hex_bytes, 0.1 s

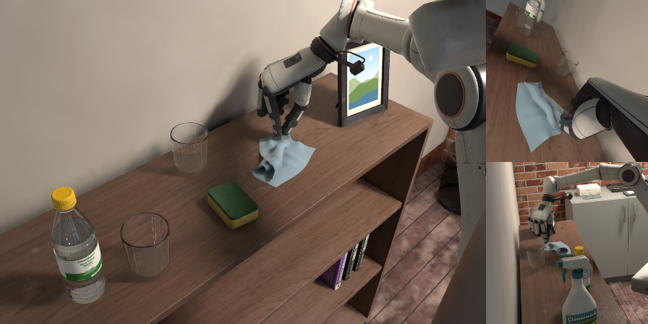R 106 642 948, -3 100 0, -99 -3 -11, 0, tips 21 54 176, 25 71 178, 9 62 103, -14 57 91, -30 56 83. Camera 1631, 2 62 79, 100 -3 0

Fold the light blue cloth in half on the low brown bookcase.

800800800800800800FFC8008008008008008008008007EC8007FB7F2800800800
